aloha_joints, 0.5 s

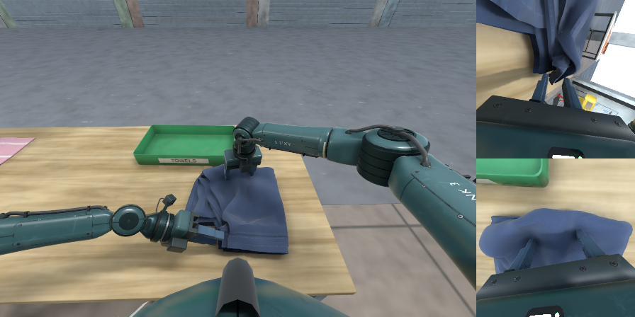R joints 80 9 -98 64 -101 67 43, 570 -5 860, 18 9 -98, 27 -96 -4, 79. L joints 59 58 -97 119 106 -21 30, 338 58 868, 6 -84 -54, -3 -55 84, 28. Torso joints 412. Base. Head 0 42. Camera 113 0 1347, 74 0 -67, 0 -100 0
[1.035, 1.017, -1.697, 2.075, 1.852, -0.366, 0.516, 0.25, 1.403, 0.156, -1.718, 1.121, -1.755, 1.165, 0.755, 0.72, 0.412, 0.000, 0.000, 0.000, -0.001, 0.734]

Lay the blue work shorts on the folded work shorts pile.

[0.990, 1.090, -1.637, 2.085, 1.953, -0.418, 0.391, 0.25, 1.403, 0.156, -1.718, 1.120, -1.754, 1.164, 0.754, 0.71, 0.412, 0.000, 0.000, 0.000, -0.001, 0.735]
